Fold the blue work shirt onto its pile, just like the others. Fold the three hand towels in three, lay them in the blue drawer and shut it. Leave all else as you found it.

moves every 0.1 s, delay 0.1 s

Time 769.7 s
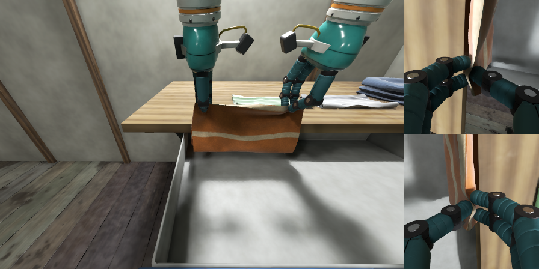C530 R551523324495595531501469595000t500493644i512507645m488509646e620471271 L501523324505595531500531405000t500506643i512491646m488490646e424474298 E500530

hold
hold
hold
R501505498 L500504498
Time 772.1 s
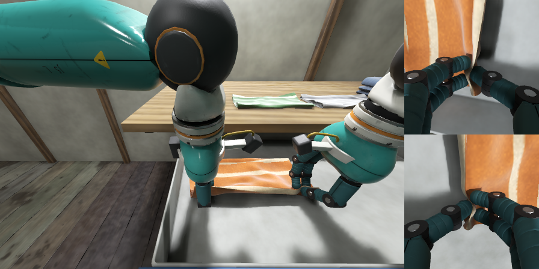C530 R551556294495598521500479598000t500493644i512506645m488509646e624486261 L501556294506598520500520402000t500507643i512491646m488490646e424495293 E500530

L500501499
R501500500i500491496
hold
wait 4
R500501498t500510496i500493497m500490496 L500501498t500492497i500508497m500509497
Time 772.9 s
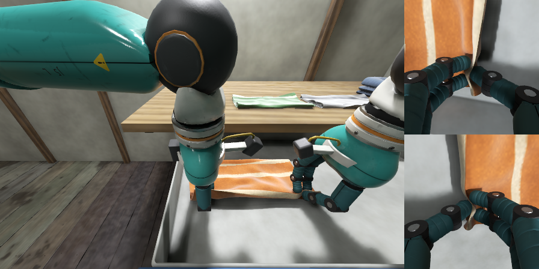C530 R551557293495598520500480598000t500492644i512506645m488509646e625486260 L501556293506598519500519402000t500507643i512491646m488490646e424496292 E500530

R500501495t500503498i500499499m500496498 L499501495t500499499i500502498m500503498
R500501492t500489501i500512501m500510500 L499501493t500513502i500490500m500491500
R501500492t500493501i500507501m500505500 L500500492t500509502i500494500m500495500
R500498491499500500500t500484502i500515501m500513500 L500498491499500500500t500518502i500486501m500486501
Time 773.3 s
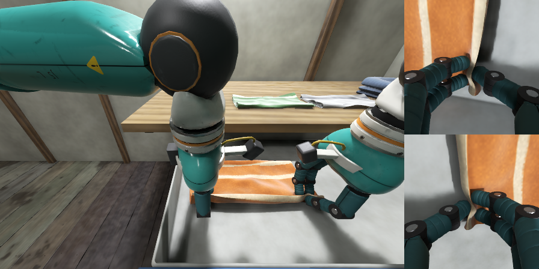C530 R551557290495598519500481598006t500488644i512510646m488512646e625486260 L500557291506598519500519402008t500512644i512488645m488487646e423496292 E500530

R500496491498500500500t500487501i500513501m500512500 L500496491498500500500i500489501m500489501
R500491493497500500500m500510500 L500491493497500500500t500509501
R500486495496500500500t500496500m500505500 L500486495496501500500m500496500e499497500
R501483498495500500500i500502500 L499483498495501500500
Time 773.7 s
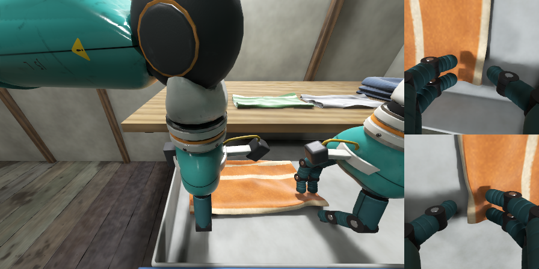C530 R551555287495599516500484599033t500474646i512524647m488524646e626485259 L500554287506599516500516401033t500526645i512476647m488476647e424496292 E500530

R501482500495500500500 L499483499495500500500
R501489500 L499489500
R500496500
hold
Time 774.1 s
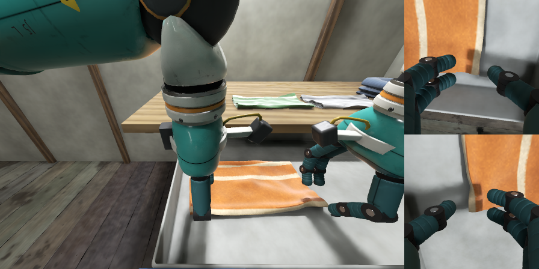C530 R552549286495599511500489599034t500474646i512525647m488525646e626481260 L500548287506599510500510401035t500526646i512475647m488475647e423494293 E500530

hold
R499490506 L499490506
R498479512 L498479512
R497469520 L496471520
R496465527499500500500e493481515 L494467527
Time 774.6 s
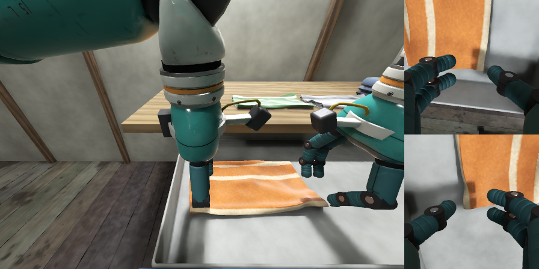C530 R551544289495599511500489599034t500474646i512525647m488525646e626479262 L500544289506599511500511401035t500526646i512475647m488475647e422491294 E500530

R495467533e490483517 L493468532500500501500
R495472536 L494472535
R495475540 L494474540
R494478543 L494477544
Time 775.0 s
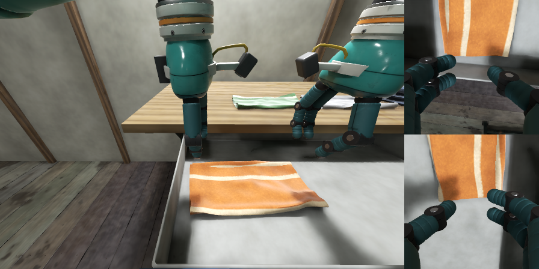C530 R549530302495599510500490599034t500474646i512525647m488525646e622472268 L497530303505599511499511401035t500526646i512475647m488475647e420481296 E500530

R494483545 L494483546
R494489546 L495489546
R495494547 L496495546
R496498547 L496499546
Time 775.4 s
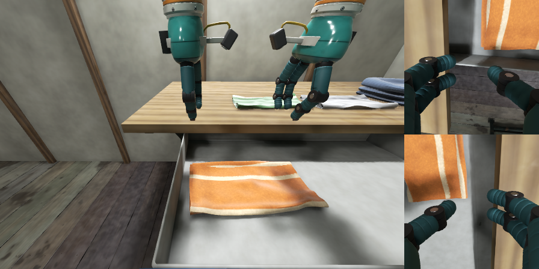C530 R547523322495599510500490600034t500474646i512525647m488525646e614471278 L494523322505599510499510401035t500526646i512475647m488475647e420474297 E500530

R497501547500500500500 L496501547500500500500
R498501548 L496500548
R498501548 L497500549500500500500
R498501546e468495519 L497501548
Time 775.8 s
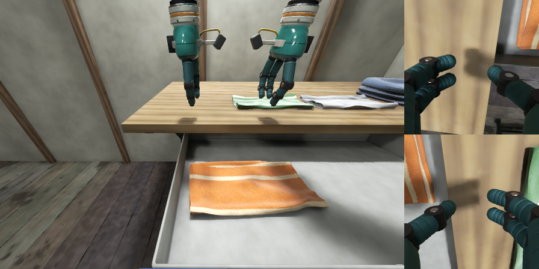C530 R545522343494599509500491600034t500474646i512525647m488525646e602472286 L493522343505599509499509400035t500526646i512475647m488475647e427471299 E500530

R498502537500500500500e472495515 L498501538
R499501527 L499501525501500500500
R500501513 L500501512
R500499504
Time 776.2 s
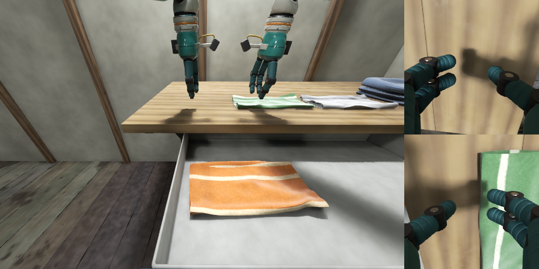C530 R545523359494600507500493600034t500474646i512525647m488525646e590471293 L492523360505600508499508400035t500526646i512475647m488475647e438469300 E500530

hold
hold
hold
B500497500
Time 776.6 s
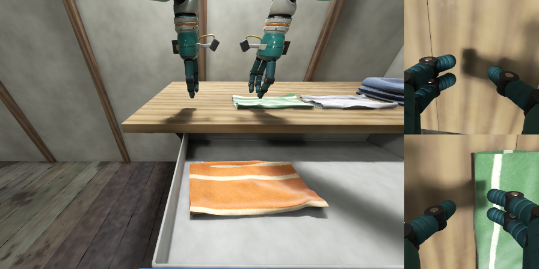C530 R545523360494599508500492600034t500474646i512525647m488525646e589471293 L492522361505599509499509400035t500526646i512475647m488475647e439469300 E500530

B500492500
B500486500
B500481500
B500476500
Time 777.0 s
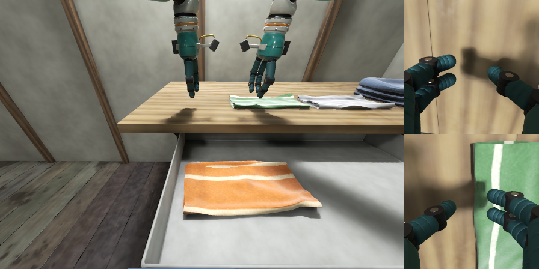C530 R545523360495599509500491600034t500474646i512525647m488525646e588471293 L492523361505599509499509400035t500526646i512475647m488475647e438469300 E500530

B500472500
B500469500
B500467500
B499465500
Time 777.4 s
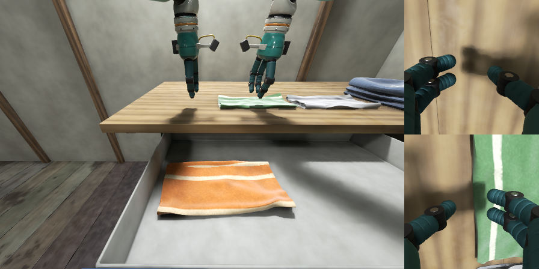C530 R545523360494599509500491600034t500474646i512525647m488525646e587471293 L492523361505599509499509400035t500526646i512475647m488475647e437469300 E500530

B499465500
L500500500 B500465500
B500467500
B500469500
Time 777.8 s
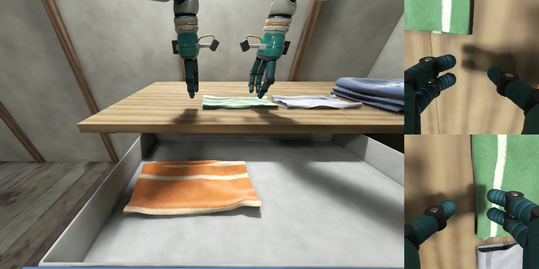C530 R545523360494599509500491600034t500474646i512525647m488525646e587471293 L492522361505599509499509400035t500526646i512475647m488475647e437469301 E500530

B500472500
B500476501
B500481501
B500486500
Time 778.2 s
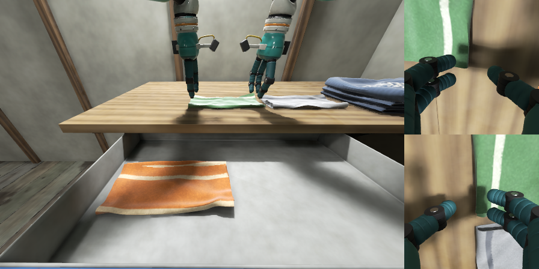C530 R545523360494599509500491600034t500474646i512525647m488525646e588471293 L492523361505599509499509400035t500526646i512475647m488475647e437469301 E500530

B500492499
hold
hold
hold
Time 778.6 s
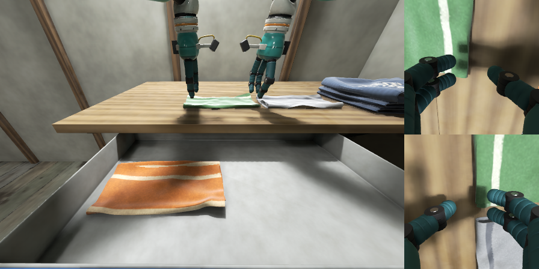C530 R545523360494599509500491600034t500474646i512525647m488525646e589471293 L492523361505599509499509400035t500526646i512475647m488475647e439469300 E500530

hold
hold
R499506506499500499500 L500506507499500501500t500501500i500499500m500499500
R498511513498500499500t500499500 L499512513498500501500t500502500i500497500m500498500
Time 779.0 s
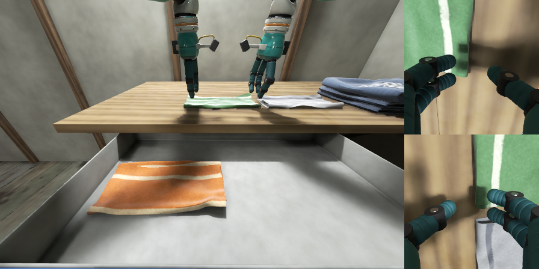C530 R545523361495599508500492600034t500474646i512525647m488525646e589471293 L492523361505599509499509400035t500526646i512475647m488475647e439469300 E500530

R497515513498500499500 L500516513498500501500
R498516510499501499500 L500516510498500501500t500502500m500498500
R499518506 L500518507
R499518504 L500518505
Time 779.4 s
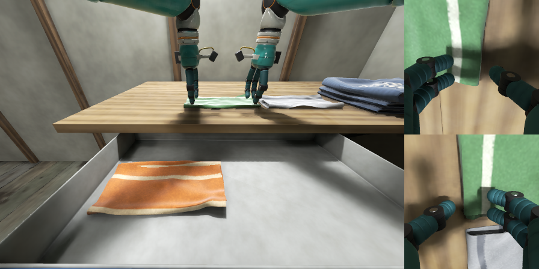C530 R544530366496600506501494600034t500473646i512525647m488525646e581473296 L492530366504600505499505400039t500529646i512472647m488473647e449470300 E500530

R499512502 L499512502
hold
L500500500
hold
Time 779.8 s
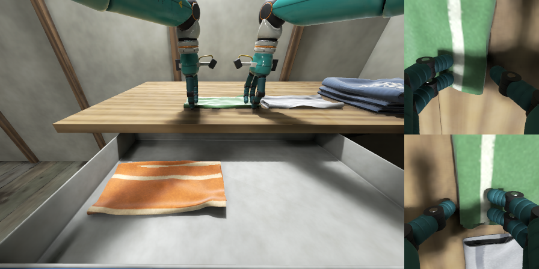C530 R544534366496600506501494600035t500473646i512525647m488525646e580475296 L491534367503600506499506400040t500529646i512472647m488472647e452472299 E500530

hold
R500502500 L500501500
R500503500 L500503500
R500503500 L500504500
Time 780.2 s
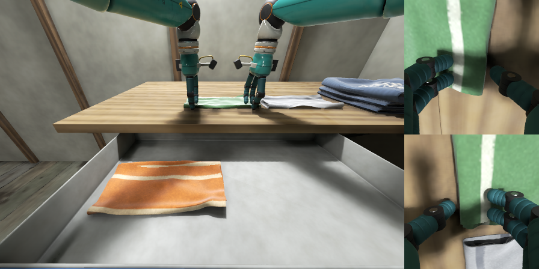C530 R544534366496600506501494600035t500473646i512525647m488525646e580475296 L492534367503600506499506400040t500529646i512472647m488472647e452472299 E500530

R500503501 L500503500
R499504500 L500503501
R499504500m500501500 L500504501
hold
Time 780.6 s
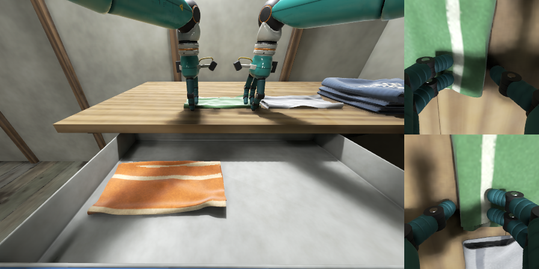C530 R544535366496600506501494600034t500473645i512525647m488525646e579476296 L492535367503600506499506400040t500529646i512472647m488472647e453472299 E500530

R500505501
R500504501
Rm500501501
R500504500500500500500 Lt500501500
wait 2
R500504501i500499499 L500503501
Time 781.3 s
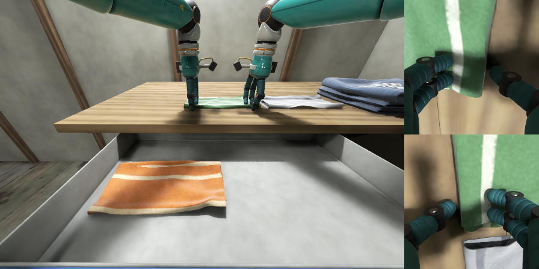C530 R544535366496600506501494600034t500474645i512525647m488525647e579476296 L492535367503600505499505400040t500529645i512472647m488472647e454472299 E500530

Rt500503499i500496499m500497499 L500503502t500496499i500503499m500503499
R500503502t500508498i500494498m500494498 Lt500491498i500507498m500507498
Rt500512497i500491498m500491498 L500503503t500486497i500510498m500510498
R500503502t500510497 L500502503t500490498
R500502501t500511497i500491498m500490498 L500502502t500489497i500509498m500510498
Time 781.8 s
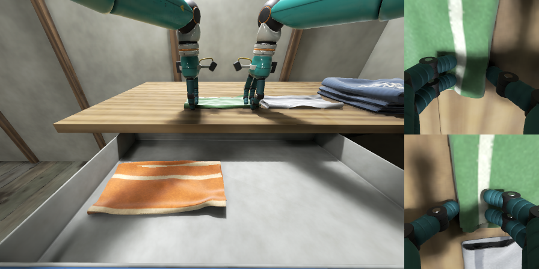C530 R544535367496600506501494600023t500480644i512520645m488521645e579476296 L492535368503600506499506400028t500522644i512478645m488477645e454472299 E500530

R500502501t500509497i500492498m500491498 L500502502t500491497i500509498m500509498
R500503501t500507498 L500502502t500492498m500508499
R500503502t500506499i500494499m500493499 L500502502t500494499i500506499m500507499
L500503502i500505500m500506500
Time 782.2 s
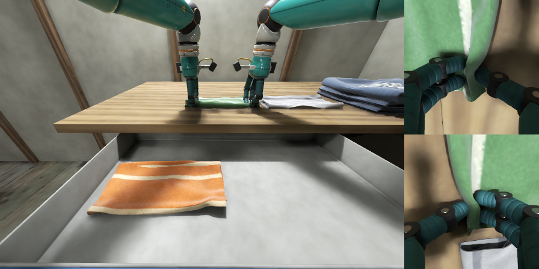C530 R544536368496600506501494600006t500489641i512512644m488513644e578476297 L492536369503600506499506400007t500511641i512487643m488486643e457472298 E500530

R500503501500500500500t500505499i500495499m500494499 L500503502501500500500t500496499m500506499
R500504501501500500500t500506499i500494499m500494499 L500503502t500495498i500505499m500506499
R500504502t500506498 L499504502501499500500t500494498i500505499m500506499
R501504502501500500500t500506498i500494499m500495499 L500504502
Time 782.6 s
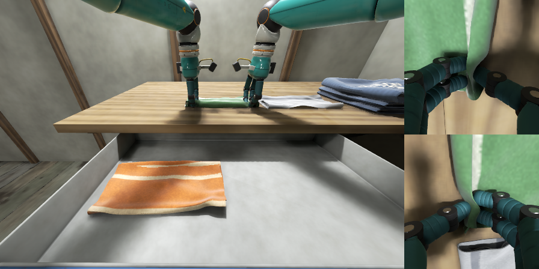C530 R543536368496600507500493600001t500491642i512509644m488510643e578476297 L492536370503600507499507400004t500510641i512490644m488489643e458472298 E500530

Rt500507498m500494499 L499504503501500500500t500493498
R501504502 Li500505499m500505499
R501504502501500500500i500494498 L499504503501500500500m500505499
R501504502t500508497i500493498m500494498 L499504503t500492497
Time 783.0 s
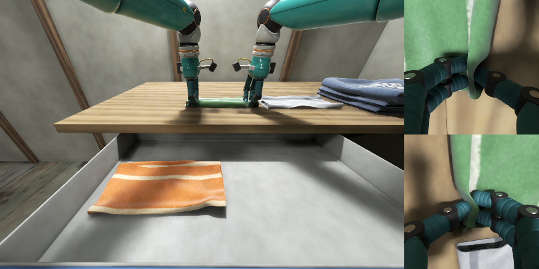C530 R543536369496600508500492600001t500491642i512508644m488509644e578476297 L492536370503600509500509400002t500510642i512491644m488490644e458472299 E500530

R501504502 L499504503501500500500i500506498m500506498
R501504503501500500500 L499503503
Rt500509497m500493498 L499504503501500500500
hold
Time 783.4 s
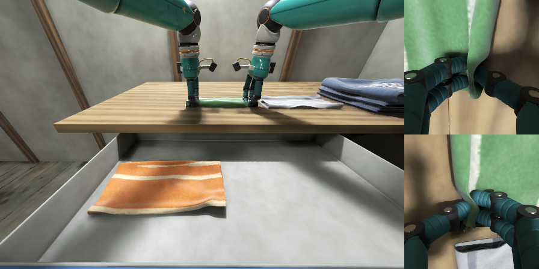C530 R543536370496599510500490599000t500491643i512508645m488509644e578476297 L492536371503599510499510401002t500510642i512491644m488491644e457472299 E500530

hold
Rt500509496i500492497
Rm500492497
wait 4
R501496501500501499500 L499495501500499500500
R501487502501501500500 L498486501501499499500
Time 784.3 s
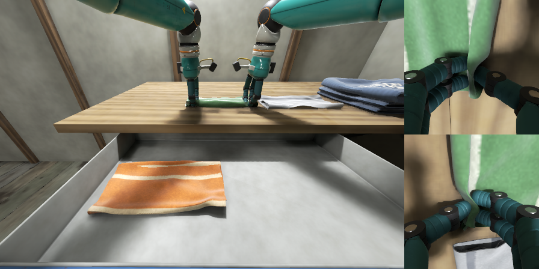C530 R543535370496599511500489599000t500491643i512508645m488509645e579476297 L492536372503599511499511401002t500510642i512491644m488491644e457472299 E500530

R500476501503500500500t500509496 L498475501503500499500t500491497
R499467499504500500500 L499467499504500499500m500506498
R499464498504500500500 L499463497504500500500
R499465497504500500500 L498464496504500500500i500507497m500507498
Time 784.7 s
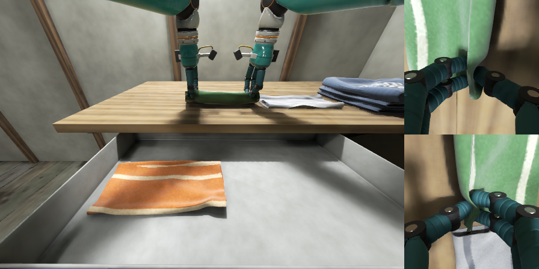C530 R543526370496599515501485599000t500492643i512507645m488508645e582472296 L492526372504599515500515401002t500509643i512491645m488491644e448468300 E500530

R496464494505500500500 L497464493504500500500t500491496
R494466490504500500500 L494465490504500500500
R492470487503500500500e510485497 L492470487504500500500m500508497
R490476484503500500500 L489478484503500500500
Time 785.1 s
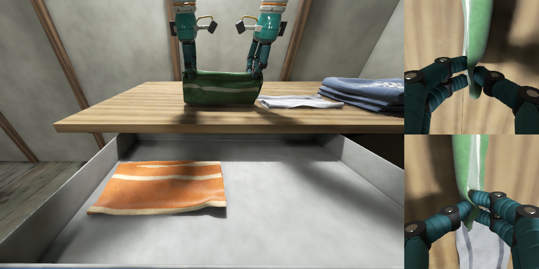C530 R542510367496598522501478598000t500492643i512507645m488508645e587466295 L490509369504597522500522402001t500509643i512491645m488490645e438461301 E500530

R486482480502500500500 L485483480502500500500
R481485477501500500500 L482485476501500500500
R478488474501500500500 L479488473
R476491472501500500500 L476490471500500500500
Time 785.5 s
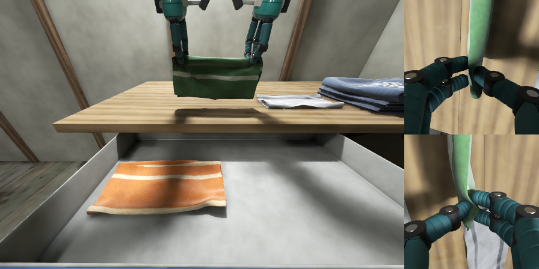C530 R535500359496597526501474597000t500492643i512507645m488508645e590462294 L484500360504596526500526404001t500509643i512491645m488491645e424458299 E500530

R476494471501500500500 L475493471501500500500
R476497471501500500500 L476497471501500500500
R475500471 L476501471
R475503470500500500500 L475504471500500500500
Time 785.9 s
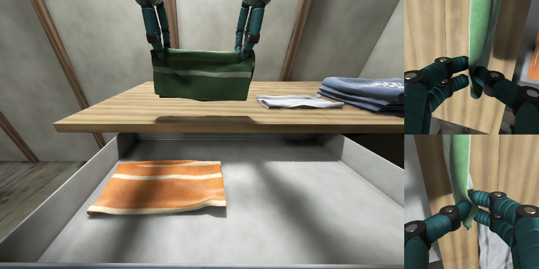C530 R525497346497596528501472596000t500492643i512507645m488508645e589461294 L473497347504596528500528404001t500509643i512491645m488491645e408457294 E500530

R474507470501500500500e491501503 L475506471501500500500
R475510470 L476508471
R477510473501500500500 L478510473500500500500
R480513477 L480513477500500500500
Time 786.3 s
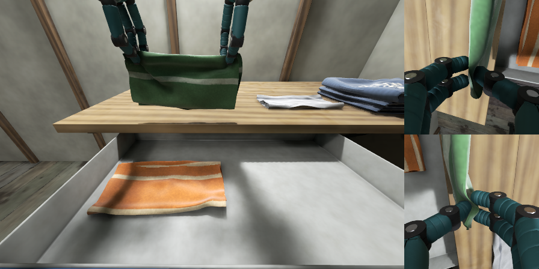C530 R513500333497595530501470595000t500492643i512507645m488508645e585462295 L462500334504595530500530405001t500509643i512491645m488491645e393457286 E500530

R485516483 L485516482501500500500
R489520487 L489520486
R491528489 L491528489
R493533491 L492534491
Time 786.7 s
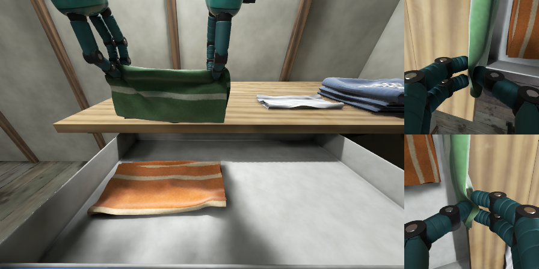C530 R506507325497595530501470595000t500492643i512507645m488508645e581467297 L455507326504595531500531405001t500509643i512491645m488491645e384460278 E500530

R496530494 L495530494
R498522497 L497521497
R499512499 L499512499
L500504500
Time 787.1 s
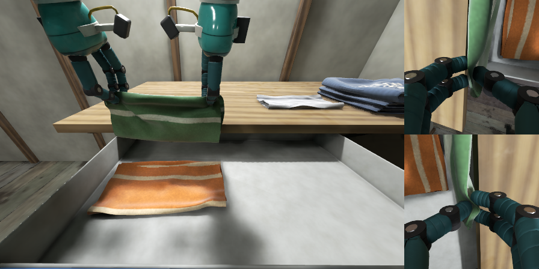C530 R504519322497595530501470595000t500492643i512507645m488508645e580474296 L453519323504595531500531405001t500509643i512491645m488491645e382465276 E500530

R500500500
hold
hold
hold
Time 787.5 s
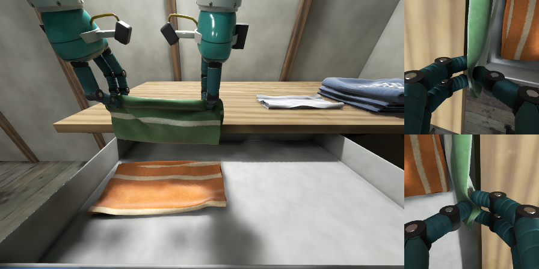C530 R504520322497595530501470595000t500492643i512507645m488508645e579475296 L453520323504595531500531405001t500509643i512491645m488491645e381465276 E500530

hold
R500500500501500500500
hold
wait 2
R500505498 L499505499
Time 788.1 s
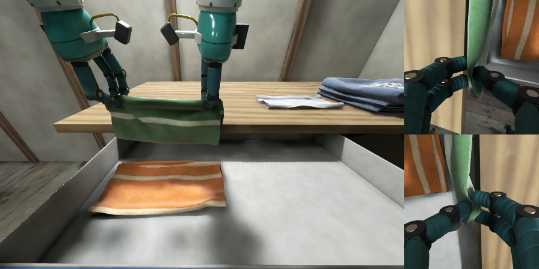C530 R504520322497595531501469595000t500492643i512507645m488508645e580475296 L453520323504595531500531405001t500509643i512491645m488491645e381465276 E500530

R500511496501500500500 L499511497501500500500
R500517494502499501500 L499517495
R501520493 L500520494501500500500
R501522492e503510497 L500522492
